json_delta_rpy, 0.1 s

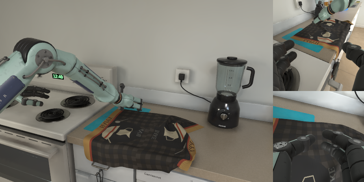R 878 -446 109, 83 -19 -52, -8 -97 22, 13, tips 0 -18 176, 15 17 178, -15 17 178. L 609 -61 189, 51 -82 -27, -85 -53 0, 109, tips 0 67 177, 15 -65 178, -15 -65 179. Camera -138 -862 569, 88 35 -32, 38 -93 1

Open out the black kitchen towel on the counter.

{"right": {"position": {"x": 11.1, "y": 16.0, "z": -7.1}, "rotation": {"roll": -1.3, "pitch": -0.9, "yaw": 0.2}, "grip": 0.08}}
